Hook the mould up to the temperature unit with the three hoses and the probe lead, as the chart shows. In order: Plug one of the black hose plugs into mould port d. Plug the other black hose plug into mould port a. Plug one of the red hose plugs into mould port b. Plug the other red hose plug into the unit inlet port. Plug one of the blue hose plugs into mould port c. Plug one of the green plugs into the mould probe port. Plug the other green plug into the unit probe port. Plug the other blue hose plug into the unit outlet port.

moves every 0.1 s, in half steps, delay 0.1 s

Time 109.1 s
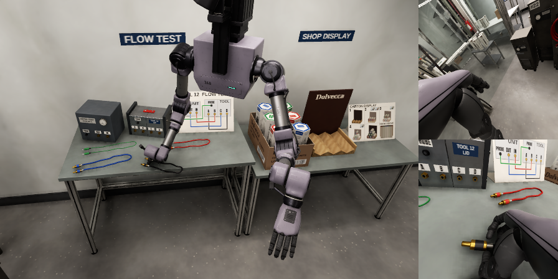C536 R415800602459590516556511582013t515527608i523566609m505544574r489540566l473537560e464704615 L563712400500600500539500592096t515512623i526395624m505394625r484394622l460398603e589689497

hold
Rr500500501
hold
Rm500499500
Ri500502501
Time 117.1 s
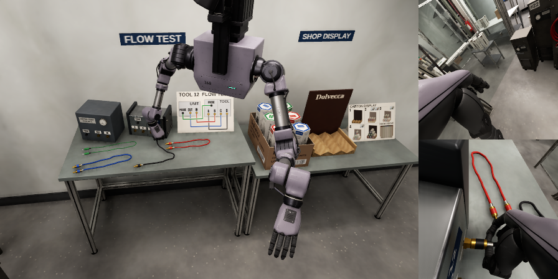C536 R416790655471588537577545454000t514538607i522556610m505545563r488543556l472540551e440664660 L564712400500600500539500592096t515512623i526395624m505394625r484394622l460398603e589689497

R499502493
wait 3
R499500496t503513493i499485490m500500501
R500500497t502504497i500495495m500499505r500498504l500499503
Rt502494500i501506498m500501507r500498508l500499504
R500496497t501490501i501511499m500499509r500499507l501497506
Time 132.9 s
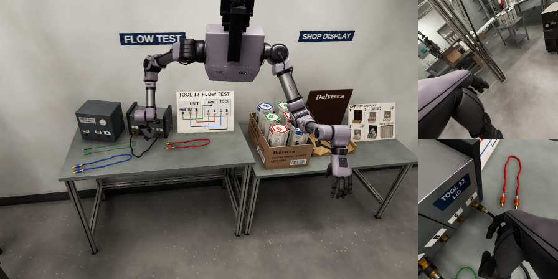C536 R399779642446579529584552512013t516526608i523566609m505543574r489540566l473537559e419660661 L634712467500600500503500600096t515512623i526395624m505394625r484394622l460398603e622689567

R589500492505440491500
R582510502504440492500
R580520515506440492500
R573526520509442492500
R567526525513442494500
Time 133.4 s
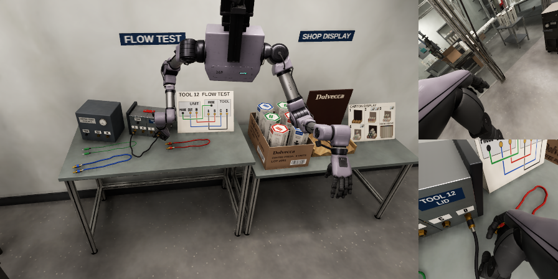C536 R421781641444583502568544559013t516526608i523566609m505543574r489540566l473537559e443671673 L634712467500600500503500600096t515512623i526395624m505394625r484394622l460398603e622689567

R562524524518444493500
R556520524523444494500
R552518522526446494500
R546514522526452494500
R537510516523458494500
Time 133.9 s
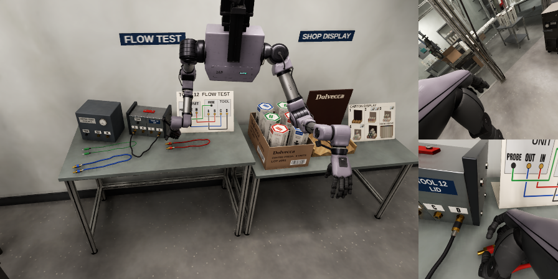C536 R437787647452588492531525592013t516526608i523566609m505543574r489540566l473537559e470679674 L634712467500600500503500600096t515512623i526395624m505394625r484394622l460398603e622689567

R528506516522466495500
R522504511516476497500
R511502504509488498500
R503502500503496500500
R500500500
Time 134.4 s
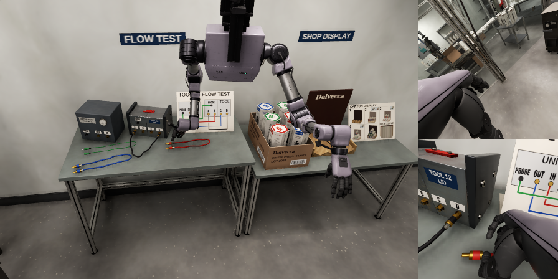C536 R443788649457590494510511599013t516526608i523566609m505543574r489540566l473537559e481682672 L634712467500600500503500600096t515512623i526395624m505394625r484394622l460398603e622689567

hold
R501502502
R498516501
R498532501
R500540500498502501500
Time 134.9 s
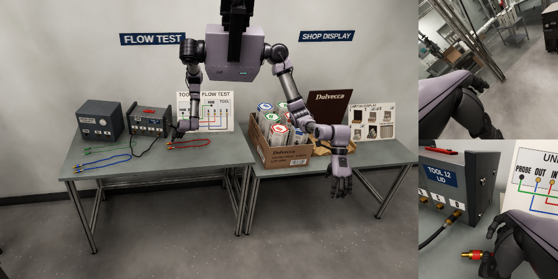C536 R443791649457590494510511599013t516526608i523566609m505543574r489540566l473537559e481683671 L634712467500600500503500600096t515512623i526395624m505394625r484394622l460398603e622689567

R501542502
R501534502
R500522500
R499510498
hold
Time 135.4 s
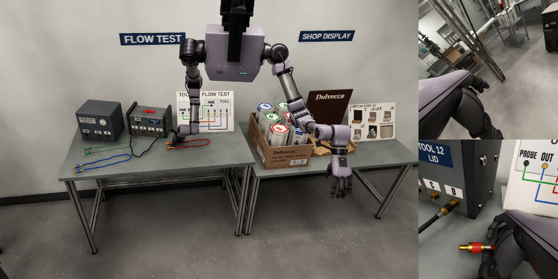C536 R443799649456590494510512599013t516526608i523566609m505543574r489540566l473537559e481688665 L634712467500600500503500600096t515512623i526395624m505394625r484394622l460398603e622689567

Rr500501500
hold
hold
hold
hold
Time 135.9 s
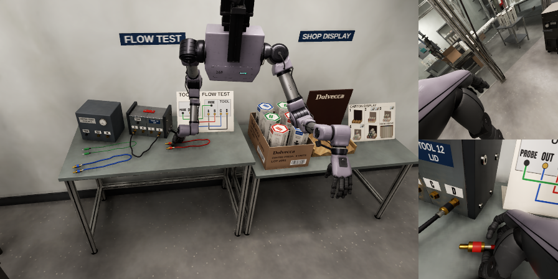C536 R443799649456590494510512599013t516527608i523566609m505543574r489540566l473537559e480688665 L634712467500600500503500600096t515512623i526395624m505394625r484394622l460398603e622689567

hold
hold
hold
Rr500499500
hold
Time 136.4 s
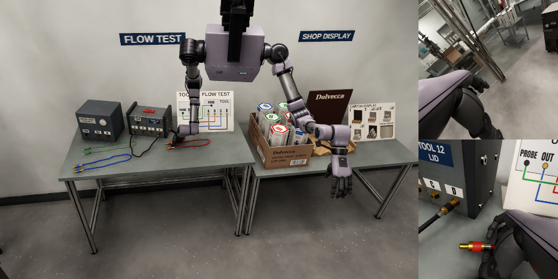C536 R443799649456590494510512599013t516527608i523566609m505543574r489540566l473537559e480688665 L634712467500600500503500600096t515512623i526395624m505394625r484394622l460398603e622689567

hold
hold
hold
Rr500500501
hold
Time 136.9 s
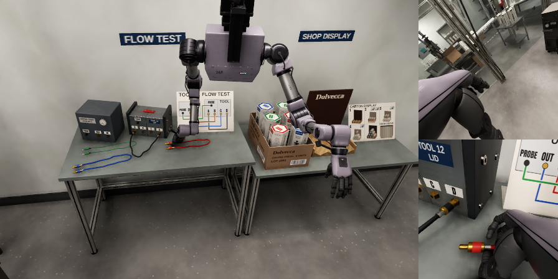C536 R443799649456590494510512599013t516527608i523566609m505543574r489540566l473537559e480688665 L634712467500600500503500600096t515512623i526395624m505394625r484394622l460398603e622689567

Rt500502500i500498500
Rt500505500i500495500
hold
Ri500495500r500500499
Rt500502500i500495500
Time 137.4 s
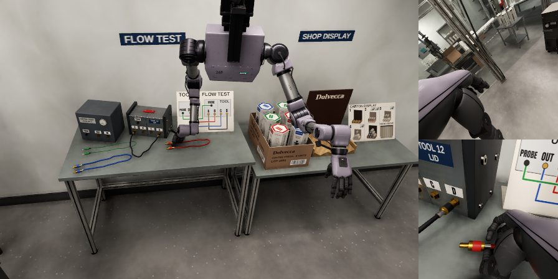C536 R443799649456590494510512599006t516531608i522562609m505543574r489540567l473537559e480688665 L634712467500600500503500600096t515512623i526395624m505394625r484394622l460398603e622689567

Rt500502500i500495500
Rt500502500i500495500
Rt500503500i500495500
Rt500498500i500495500
Rt500502499i500498499
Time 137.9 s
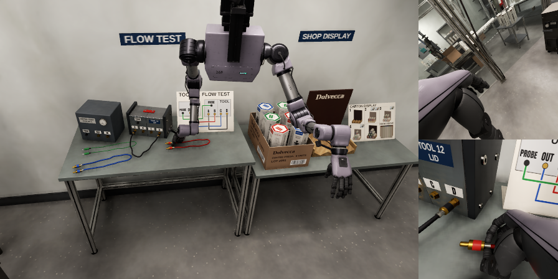C536 R443799649456590494510512599001t515533609i522555610m505543574r489540566l473537559e480688665 L634712467500600500503500600096t515512623i526395624m505394625r484394622l460398603e622689567

Rt501506497i500496497m500500498r500501498l500501499
Rt501510497i500494496m500500497r500500497l500500497
R500494500t501509497m500500497
R500474500m500500497r500500497l500500498
R495456497498506501500m500500497r500500497l500500498
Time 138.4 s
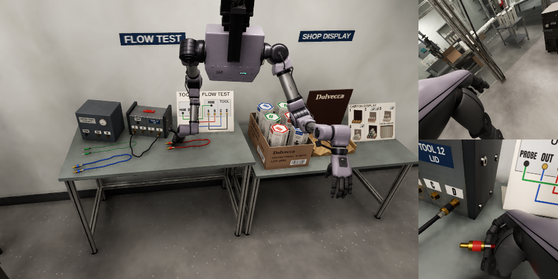C536 R443798649456590494510512599000t515534608i521554609m505543572r489540563l473537557e480688666 L634712467500600500503500600096t515512623i526395624m505394625r484394622l460398603e622689567

R477450485497524505500m500500497l500500498
R459452469492542509500m500500497r500500497l500500498
R443456459488554510500
R433462462488560510500m500500497r500501497l500501498
R425470469490562510500
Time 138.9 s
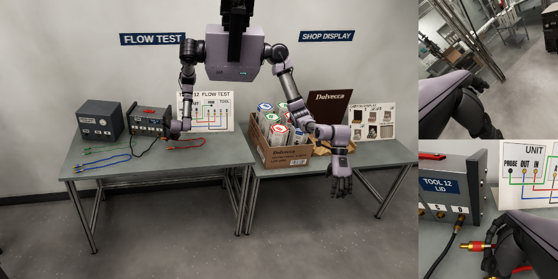C536 R434786643450587503540520590000t515534609i521554609m505543567r489540559l473538554e470684670 L634712467500600500503500600096t515512623i526395624m505394625r484394622l460398603e622689567

R420478475492562509500m500500497r500501498l500501498
R418484482494562508500
R416488489494562508500
R417494493494564508500m500501499r500501499l500501499
R422502500491564508500
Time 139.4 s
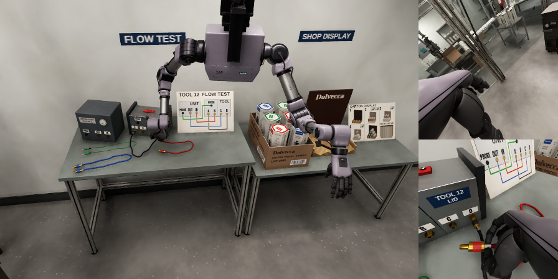C536 R413781639451583525579530554000t514534608i521554609m505543564r488541557l473539552e437677663 L634712467500600500503500600096t515512623i526395624m505394625r484394622l460398603e622689566

R424512505489564509500
R429518512489564509500
R436522514488562510500
R442524517487558513500
R448524519486558514500
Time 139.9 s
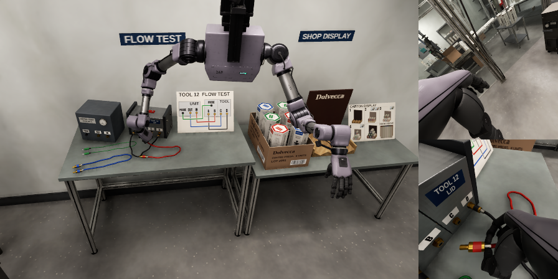C536 R395785643463583543591541498000t514534608i521554609m505544563r488542556l472539551e419669653 L634712467500600500503500600096t515512623i526395624m505394625r484394622l460398603e622689567

R452524521486556514500
R461520522487548513500
R473516524490536510500
R490508529494520505500
R500502528
